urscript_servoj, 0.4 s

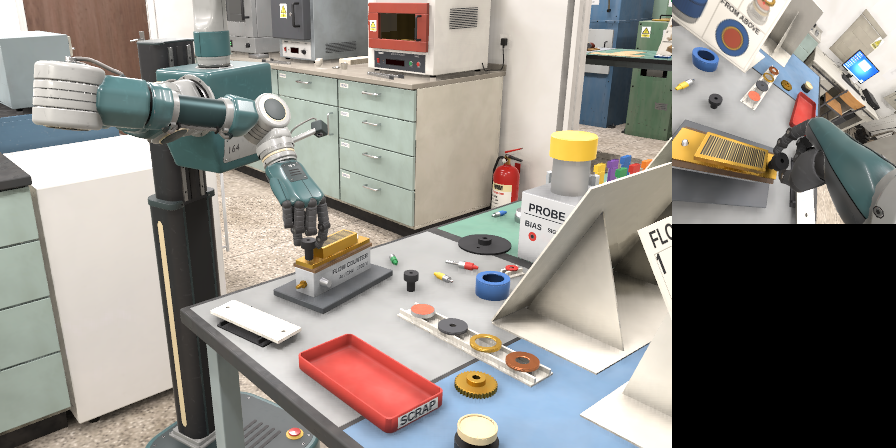R joints 124 62 -124 139 -121 81 -80, 437 -198 113, 1 0 -100, 93 -36 1, 5, tips 4 33 124, 27 61 125, 7 44 69, -10 41 62, -22 41 55. Torso joints 655. Base. Camera 1084 -1032 524, -54 77 -34, 82 57 -2
servoj([2.1572, 1.0874, -2.1704, 2.4178, -2.1097, 1.4054, -1.3963])
rq_move(243)
set_thumb([0.004, 0.033, 0.124])
set_index([0.027, 0.061, 0.125])
set_middle([0.007, 0.044, 0.069])
set_ring([-0.010, 0.041, 0.062])
set_little([-0.022, 0.041, 0.055])
set_torso([0.655])
set_base([0.000, 0.000, 0.0000])

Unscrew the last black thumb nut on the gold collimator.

servoj([2.1568, 1.0884, -2.1710, 2.4173, -2.1107, 1.4044, -1.3974])
rq_move(241)
set_thumb([-0.002, 0.033, 0.124])
set_index([0.032, 0.061, 0.125])
set_base([0.000, 0.000, -0.0001])
